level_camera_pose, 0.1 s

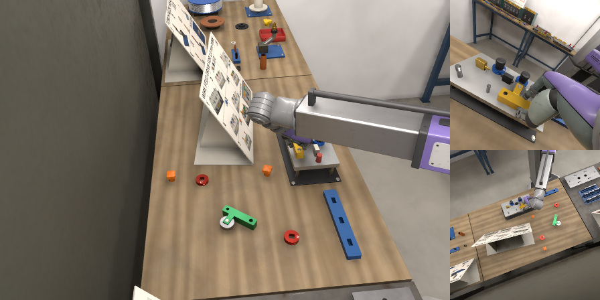R 184 739 845, 2 97 24, 100 -4 8, 0, tips 15 32 122, 16 63 122, 7 32 70, -8 29 64, -17 31 56. Base. Camera 834, -3 67 75, 100 5 0
R546685461502597524600496508000t500500500i500500500m500500500r500500500l500500500 B500500500

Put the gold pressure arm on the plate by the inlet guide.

Rt505535482i508462481r499501499
